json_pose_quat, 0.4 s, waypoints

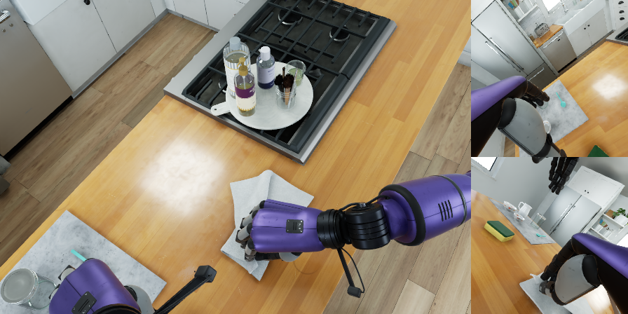R 818 -137 46, 36 18 -91, 82 41 41, 0, tips 28 65 217, 36 90 220, 7 84 218, -22 88 213, -48 92 191. L 907 142 312, 0 0 -100, -100 0 0, 168, tips 26 18 216, 37 -182 218, 7 -183 219, -22 -184 213, -49 -181 180. Camera 615 90 1060, 35 -38 -85, -82 -57 -9
{"right": {"position": [0.818, -0.137, 0.046], "rotation": [0.108, 0.512, 0.833, 0.177], "gripper": 0.000, "thumb": [0.028, 0.065, 0.217], "index": [0.036, 0.090, 0.220], "middle": [0.007, 0.084, 0.218], "ring": [-0.022, 0.088, 0.213], "little": [-0.048, 0.092, 0.191]}, "left": {"position": [0.907, 0.142, 0.312], "rotation": [0.000, 0.707, -0.707, -0.001], "gripper": 0.168, "thumb": [0.026, 0.018, 0.216], "index": [0.037, -0.182, 0.218], "middle": [0.007, -0.183, 0.219], "ring": [-0.022, -0.184, 0.213], "little": [-0.049, -0.181, 0.180]}}

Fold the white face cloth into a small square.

{"right": {"position": [0.813, -0.138, 0.045], "rotation": [0.107, 0.512, 0.834, 0.175], "gripper": 0.033, "thumb": [0.027, 0.049, 0.218], "index": [0.036, 0.115, 0.220], "middle": [0.007, 0.109, 0.218], "ring": [-0.022, 0.113, 0.213], "little": [-0.048, 0.111, 0.191]}, "left": {"position": [0.906, 0.142, 0.312], "rotation": [0.000, 0.707, -0.707, 0.000]}}
